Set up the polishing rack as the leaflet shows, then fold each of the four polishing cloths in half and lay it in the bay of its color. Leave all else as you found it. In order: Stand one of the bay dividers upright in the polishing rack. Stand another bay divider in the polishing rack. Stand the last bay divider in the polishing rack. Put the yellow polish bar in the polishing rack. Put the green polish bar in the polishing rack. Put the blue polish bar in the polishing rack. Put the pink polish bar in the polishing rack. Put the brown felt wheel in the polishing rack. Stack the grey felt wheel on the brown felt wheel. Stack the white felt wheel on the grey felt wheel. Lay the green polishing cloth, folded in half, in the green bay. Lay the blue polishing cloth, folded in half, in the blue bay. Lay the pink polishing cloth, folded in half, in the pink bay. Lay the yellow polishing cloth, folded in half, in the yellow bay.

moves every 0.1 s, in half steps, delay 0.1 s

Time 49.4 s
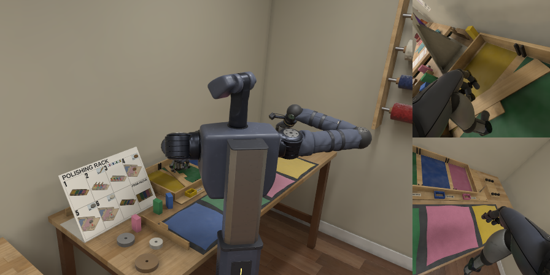C522 R601681686500600500487500599096t515488623i521606624m504606625r487607622l472604602e669644615 L471742714500600499585500552031t515485610i515420613m506457574r490460565l478461559e463678656

L503498503497514500500t500502502i500499500m500499500r500500501l501500500
L503498503497524500500t500505503i500496501m500500501
L503498503497530500500t500505502
L503498503496534502500
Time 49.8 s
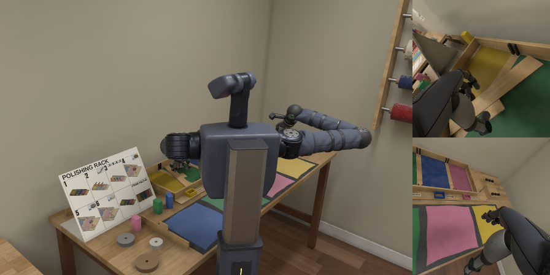C522 R601681686500600500487500599096t515488623i521606624m504606625r487607622l472604602e669644615 L472742714500600498592501540034t515487612i515419614m506456574r490460566l479461559e462678655

L504498504494534500500i500499500
L506498505494534500500
L507498504496534502500
L507498504496534502500
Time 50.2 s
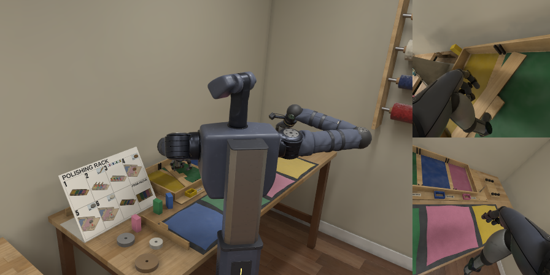C522 R601681686500600500487500599096t515488623i521606624m504606625r487607622l472604602e669644615 L473741715497600494599503511037t515489613i515418614m506456574r490460566l479461559e458678654

L506498503496534502500
L504500504496534502500e482490500
L506502505494534500500
L506502503494532500500
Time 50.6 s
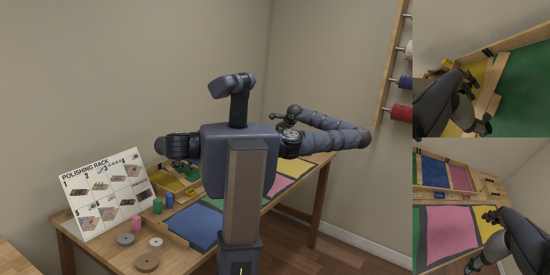C522 R601681686500600500487500599096t515488623i521606624m504606625r487607622l472604602e669644615 L474741716495599492599504488037t515489613i515418614m506456574r490460566l479461559e455677654

L506502500496532502500
L504504501497534500500
L503506503496534499500
L503506503494534500500
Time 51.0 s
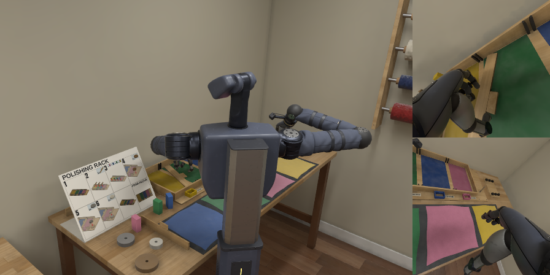C522 R601680686500600500487500599096t515488623i521606624m504606625r487607622l472604602e669644615 L475742716491599489592504460037t515489613i515418614m506456574r490460566l479461559e450676653

L503504500496534502500
L503504500496534502500e478490494
L501506501494534500500e480488495
L501506501494532500500e478492494
